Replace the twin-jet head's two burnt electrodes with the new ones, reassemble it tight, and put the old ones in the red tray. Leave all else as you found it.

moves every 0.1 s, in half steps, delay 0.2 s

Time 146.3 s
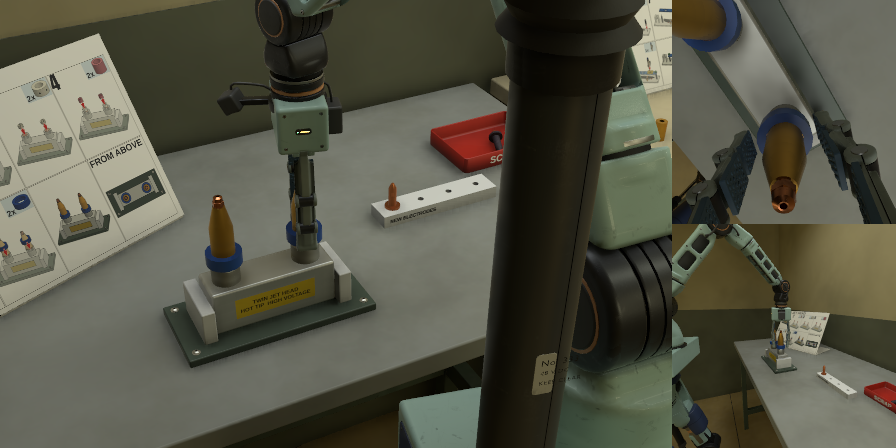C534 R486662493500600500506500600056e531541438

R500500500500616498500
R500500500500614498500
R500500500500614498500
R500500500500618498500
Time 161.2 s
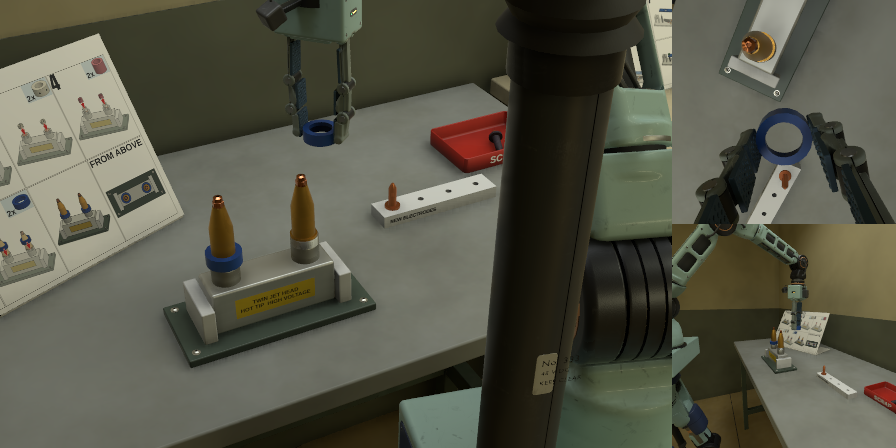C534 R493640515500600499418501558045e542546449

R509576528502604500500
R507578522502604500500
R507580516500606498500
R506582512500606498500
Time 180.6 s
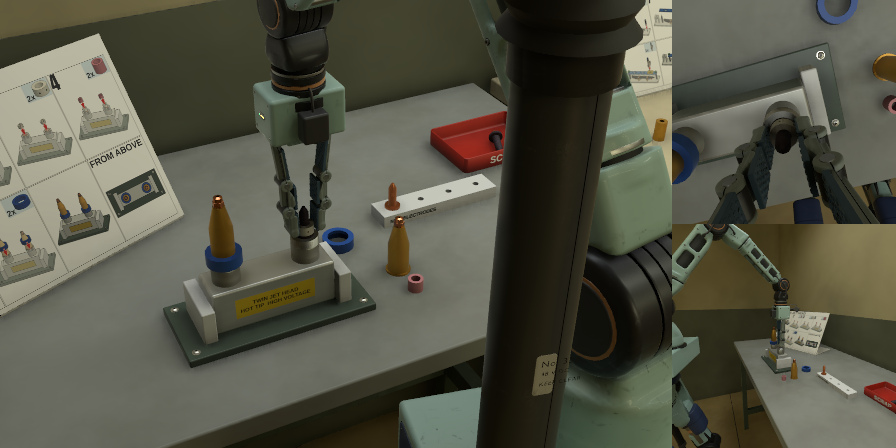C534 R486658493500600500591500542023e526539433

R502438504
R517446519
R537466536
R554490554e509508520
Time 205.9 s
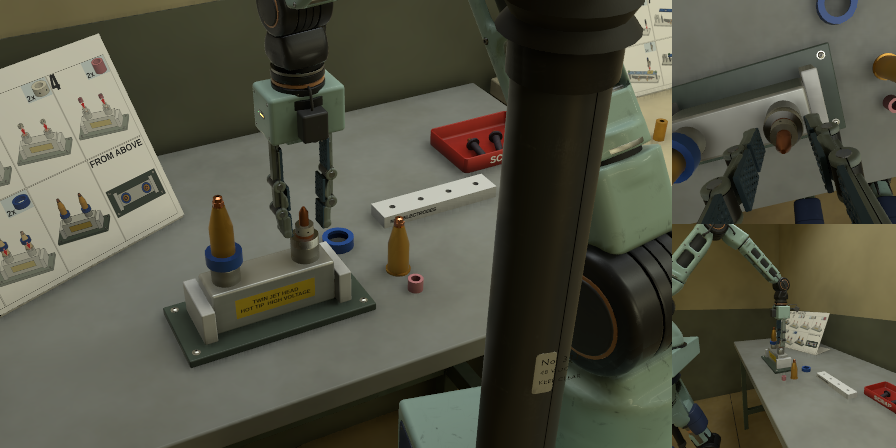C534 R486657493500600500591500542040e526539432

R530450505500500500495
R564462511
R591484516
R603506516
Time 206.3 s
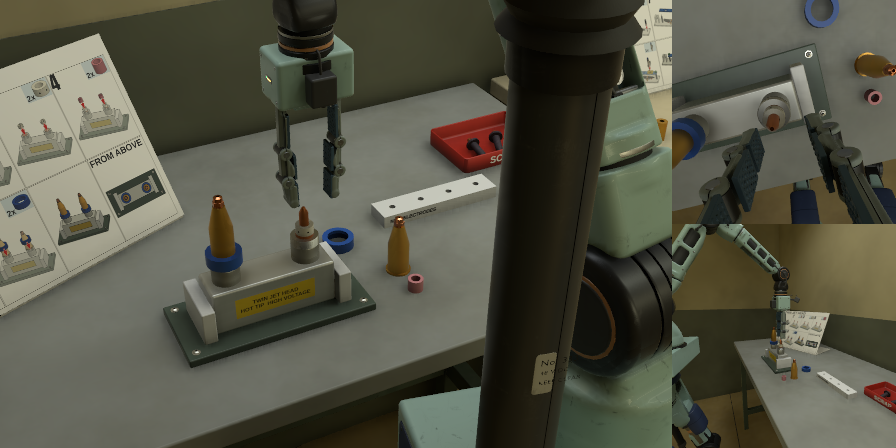C534 R493647494500600501591500542038e531534428

R596530514
R586554512
R570576511
R552590508e494526544
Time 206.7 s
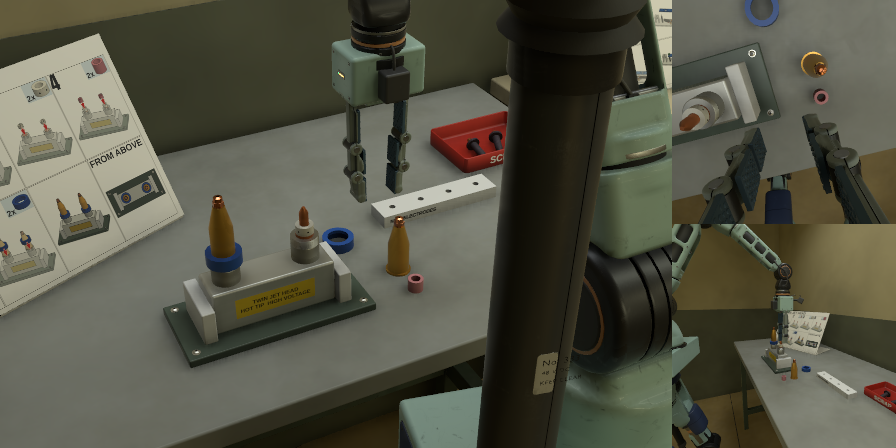C534 R514653497499600500591500542038e538533429

R536598505
R524600503
R512584500
R506560498
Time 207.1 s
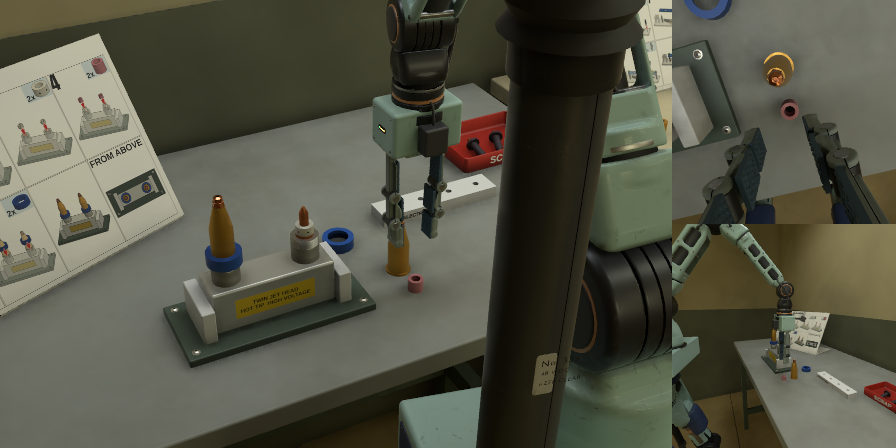C534 R523673499500600500591500542038e537540440

R500530500
R500512500
hold
hold
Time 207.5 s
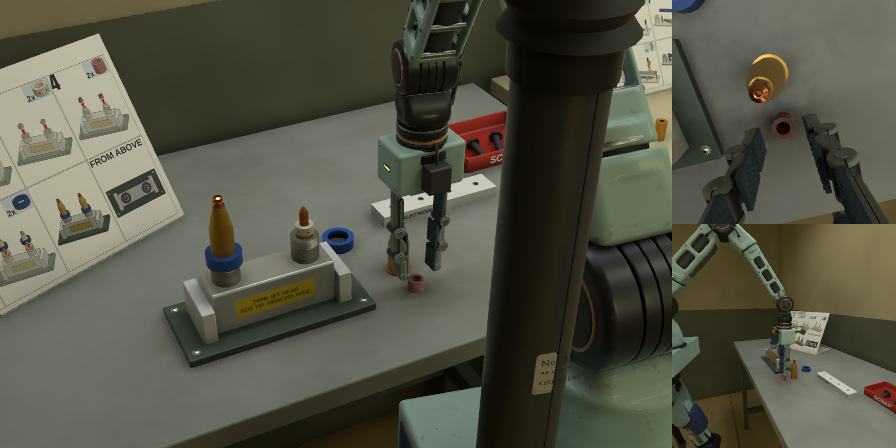C534 R524682499500600500591500542038e536544445

hold
R500516500
R500532498
R500532500
R500520500
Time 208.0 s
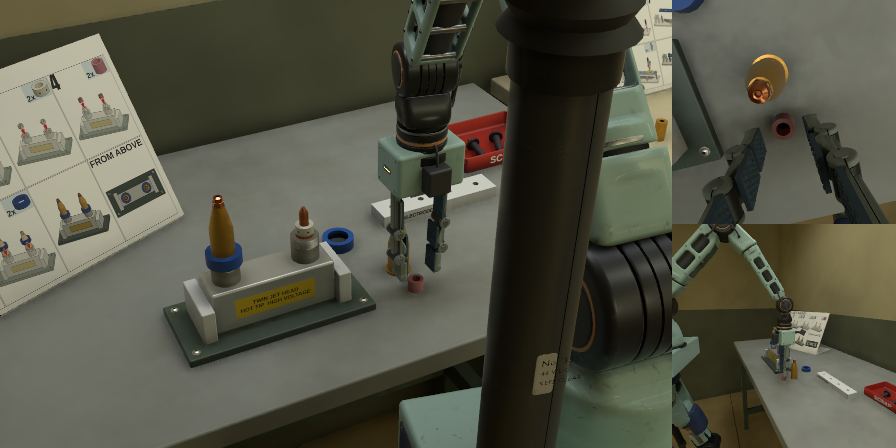C534 R524685499500600500591500542038e535546447

R500510500
hold
hold
R500500500500500500474
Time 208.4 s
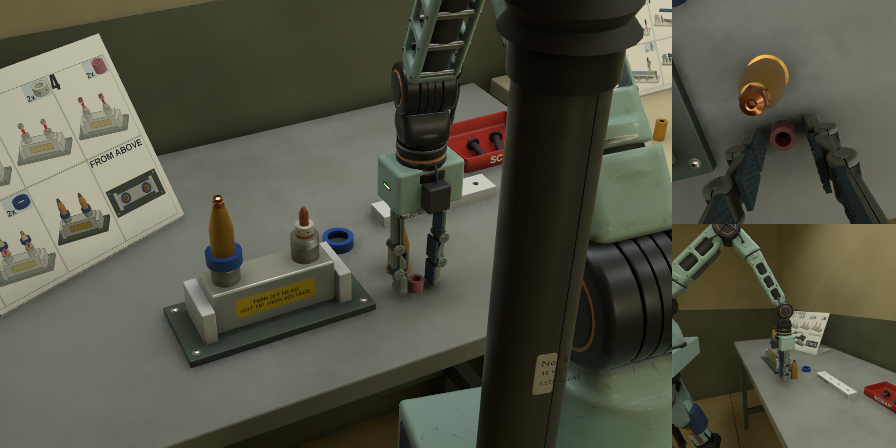C534 R524688499500600500591500542038e535548449

hold
hold
hold
hold
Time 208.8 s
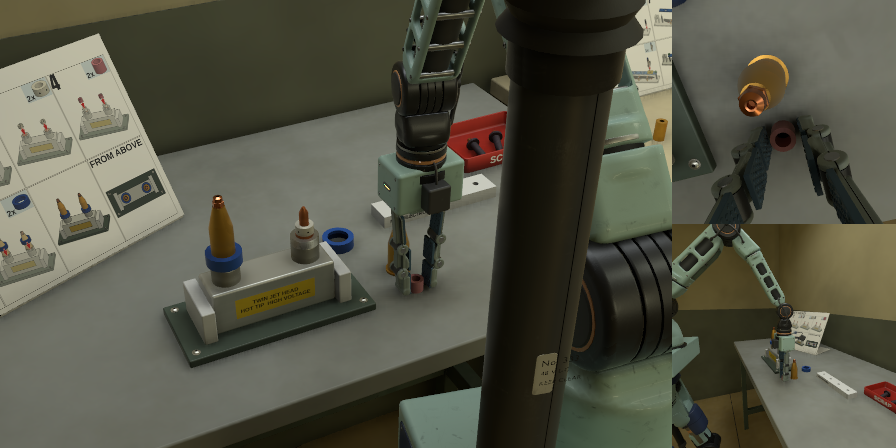C534 R524689499500600500591500542021e535548449

hold
hold
hold
R500478500
R498452500
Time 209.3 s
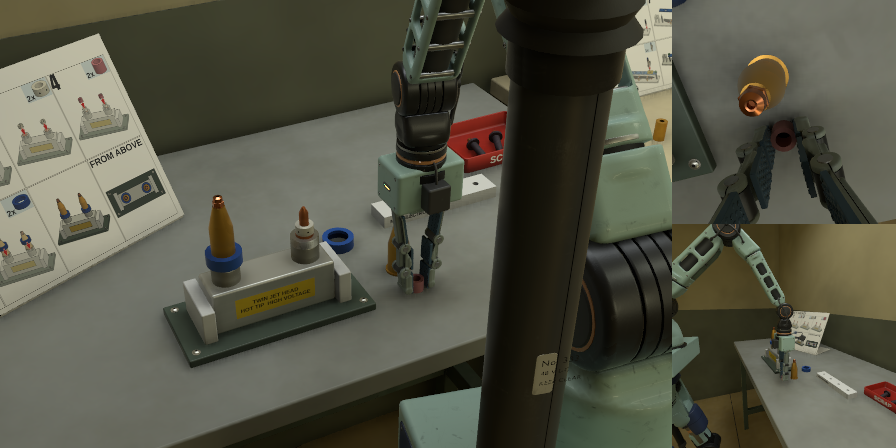C534 R524689499500600500591500542020e535548449

R490424498
R482408497
R470400497
R460406494
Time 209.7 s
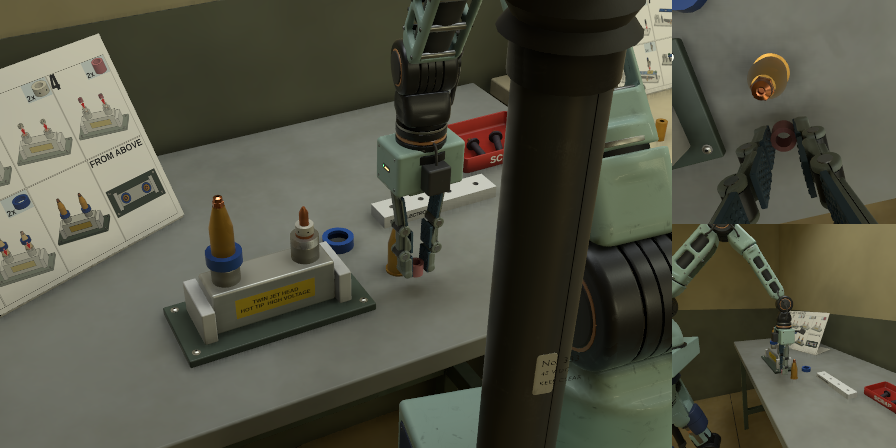C534 R522676498500600501591500542020e536540439

R446412494
R436420491
R424430491
R416444489
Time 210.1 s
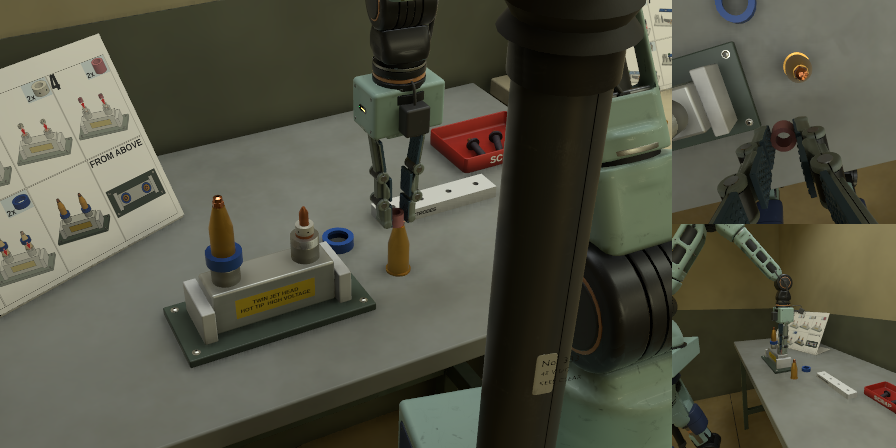C534 R513656497500600501591500542020e536534429

R406462486
R406484486
R430508489
R460522494
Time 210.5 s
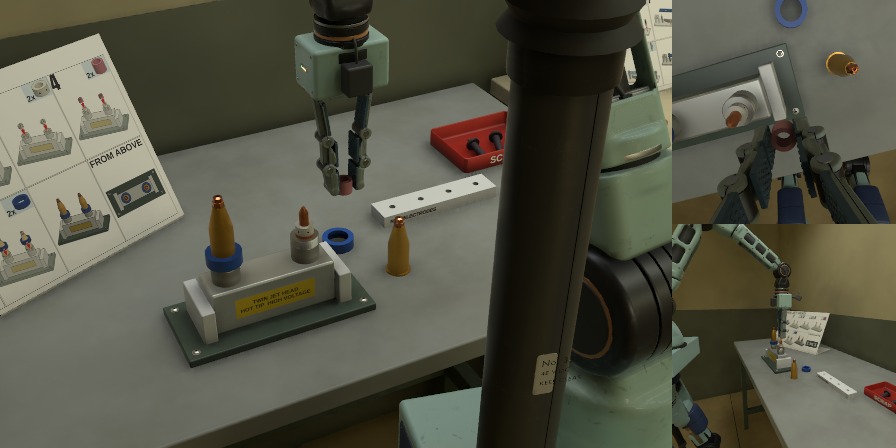C534 R494645494500600500591500542020e530535427

R486518497
hold
R500500500
hold
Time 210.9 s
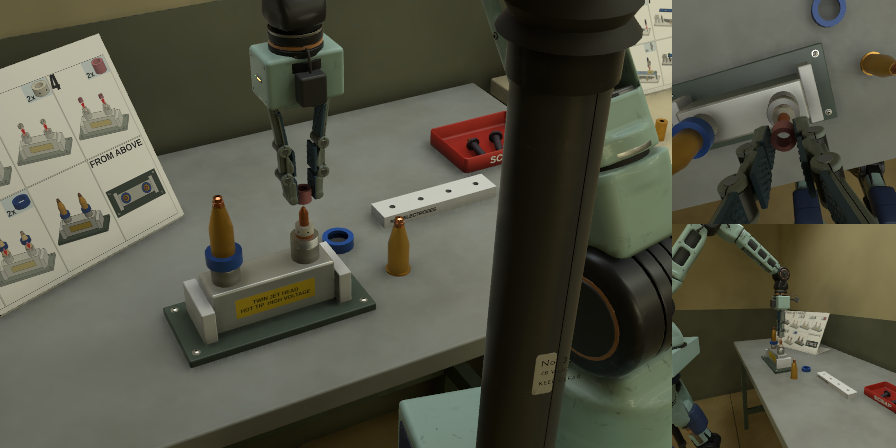C534 R486648493500600500591500542020e528536428

R500502500
R500512500
R500526500
R500534500
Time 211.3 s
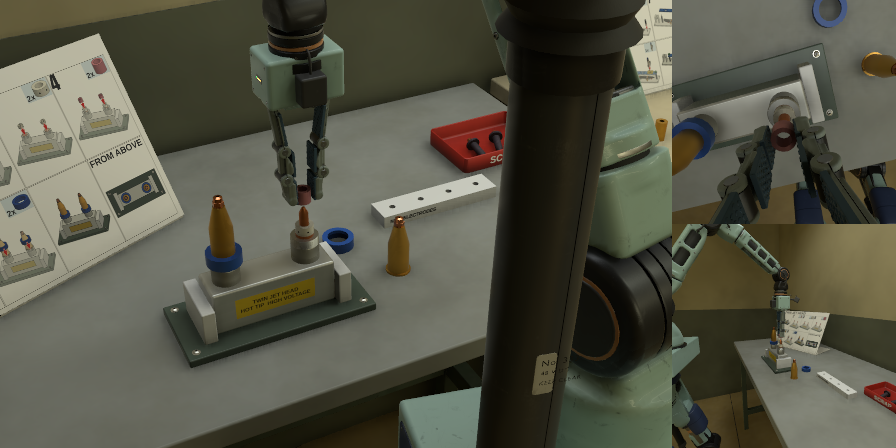C534 R486649493500600500591500542020e527536429

R500534500
R500526500
R500520500
hold
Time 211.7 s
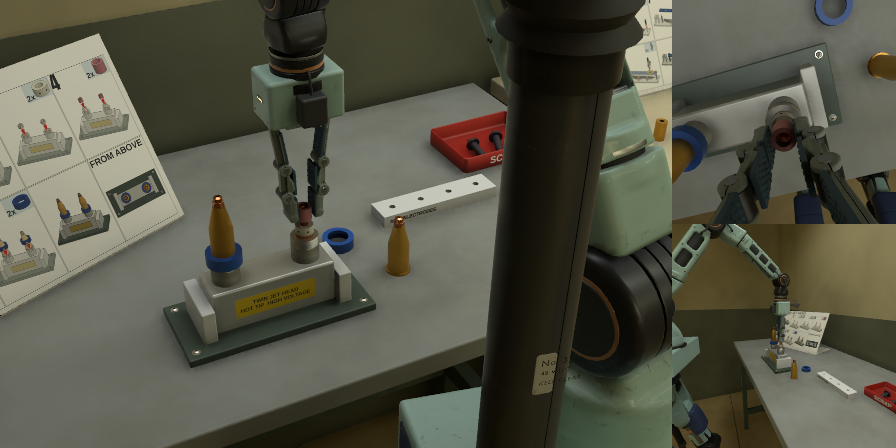C534 R486656493500600500591500542020e526538431

hold
R500502500500500500517
hold
hold
